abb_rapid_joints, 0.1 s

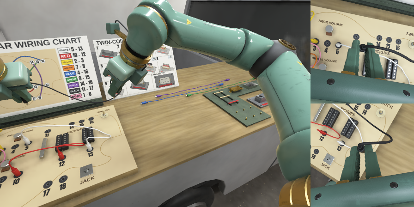R joints 118 56 -82 116 -120 91 -170, 541 -195 213, 51 25 -82, 45 -89 1, 10. L joints 115 11 -87 68 102 -88 70, 685 16 198, 55 -16 -82, -27 -96 0, 11. Torso joints 247. Base. Head -38 34. Camera 176 -54 420, 65 -51 -56, -62 -79 0
T_ROB_R: MoveAbsJ [117.7,55.7,-82.2,116.4,-120.3,91.1,-170.2], vmax, fine, tool0;
T_ROB_R: g_MoveTo 10.2;
T_ROB_L: MoveAbsJ [114.6,11.1,-86.8,68.4,101.8,-88.1,69.7], vmax, fine, tool0;
T_ROB_L: g_MoveTo 10.6;
Set_torso [247.2];
Set_base [0.0,0.0,0.0];
Set_head [-38.1,34.0];

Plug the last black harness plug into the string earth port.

T_ROB_R: MoveAbsJ [117.7,55.7,-82.2,116.3,-120.3,91.1,-170.3], vmax, fine, tool0;
T_ROB_R: g_MoveTo 0.1;
T_ROB_L: MoveAbsJ [114.6,11.1,-86.8,68.3,101.8,-88.0,69.7], vmax, fine, tool0;
T_ROB_L: g_MoveTo 0.0;
Set_base [14.6,30.0,-2.5];
Set_head [-37.9,34.0];
